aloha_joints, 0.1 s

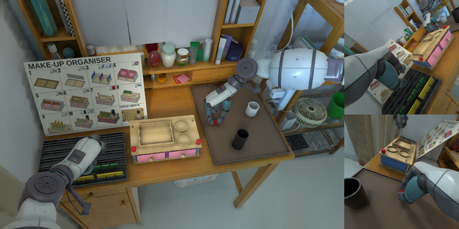R joints 75 25 -90 65 112 -50 -48, 697 12 782, -27 7 -96, 25 97 0, 2, tips 22 40 153, 24 72 155, 9 54 81. L joints 21 72 -28 91 128 -26 -79, 647 506 892, 40 -13 -91, -66 65 -38, 20, tips 21 -38 153, 29 -78 155, 5 -78 154. Torso joints 545. Base. Camera 223 442 1605, 55 -26 -79, -39 -92 4
[0.358, 1.252, -0.481, 1.584, 2.233, -0.450, -1.376, 0.17, 0.021, -0.038, 0.153, 0.029, -0.078, 0.155, 0.005, -0.078, 0.154, 1.311, 0.429, -1.569, 1.131, 1.962, -0.881, -0.832, 0.02, 0.022, 0.040, 0.153, 0.024, 0.072, 0.155, 0.009, 0.054, 0.081, 0.545, 0.000, 0.000, 0.000]

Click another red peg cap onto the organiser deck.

[0.358, 1.251, -0.482, 1.583, 2.232, -0.450, -1.376, 0.17, 0.021, -0.037, 0.153, 0.029, -0.079, 0.155, 0.005, -0.078, 0.154, 1.317, 0.434, -1.567, 1.142, 1.959, -0.884, -0.821, 0.00, 0.023, 0.045, 0.152, 0.025, 0.069, 0.154, 0.009, 0.055, 0.082, 0.545, 0.000, 0.000, 0.000]
